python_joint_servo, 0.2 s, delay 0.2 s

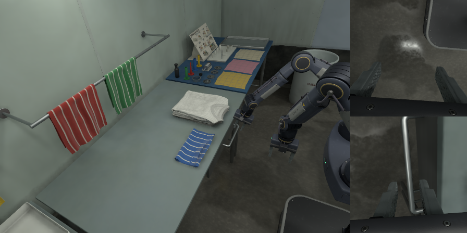R joints -6 67 -5 74 -34 29 -59, 628 -138 831, 26 0 -96, 96 0 26, 32. L joints -23 42 -4 122 -37 28 -36, 361 90 912, 1 0 -100, -100 0 -1, 80. Torso joints 593. Base. Camera 388 917 1772, 44 -65 -61, -87 -49 -11
right.servo_j([-0.102, 1.175, -0.087, 1.290, -0.601, 0.499, -1.037])
right.gripper.move(0.032)
left.servo_j([-0.398, 0.728, -0.077, 2.124, -0.645, 0.488, -0.633])
left.gripper.move(0.080)
torso.move(0.593)
base.move(0.000, 0.000, 0.000)

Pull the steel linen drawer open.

right.servo_j([-0.097, 1.266, -0.127, 1.245, -0.623, 0.399, -1.002])
